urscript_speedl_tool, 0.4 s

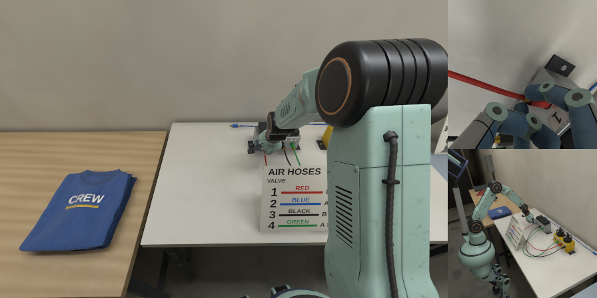R 175 612 550, 0 93 38, -1 -38 93, 20, tips 0 27 99, 12 5 141, -13 6 141. Base. Camera 670, 0 74 67, 100 0 0

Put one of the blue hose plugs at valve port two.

speedl(in_tool([0.000, 0.000, 0.000, 0.00, 0.00, 0.00]), a=5)
rq_move(192)
set_thumb([0.000, 0.005, 0.006])
set_index([0.018, 0.018, 0.010])
set_middle([-0.016, 0.012, 0.009])
set_base([0.000, 0.000, 0.000])
